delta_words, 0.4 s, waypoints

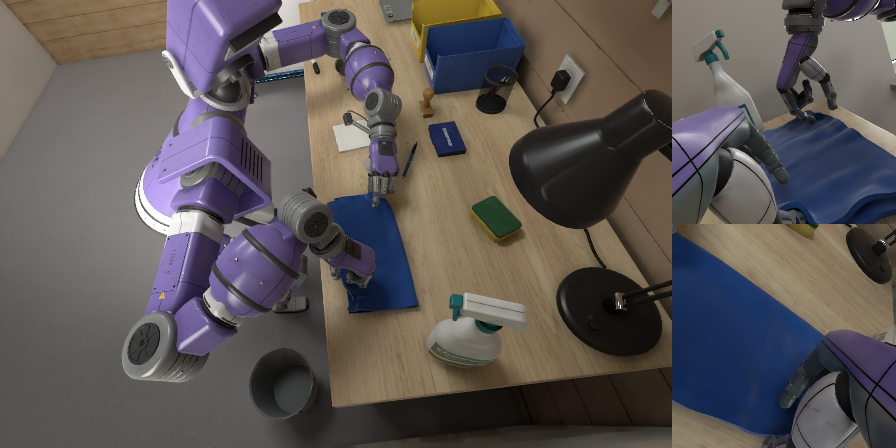R -38 640 261, -25 96 -13, 97 24 -5, 17, tips 15 24 125, 15 69 125, 6 44 74, -10 41 66. L 26 644 460, -18 87 -46, -16 44 89, 17, tips 15 -25 124, 15 -69 125, 7 -44 74, -10 -40 66. Camera 672, -8 85 52, 100 10 0

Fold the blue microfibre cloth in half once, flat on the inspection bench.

R down 9 away 1 tipaway 0t500500500i500500501m500500499r500500500 L left 38 up 1 near 5 tipaway 1 close 1t500498500i500500500m500500501r500500500
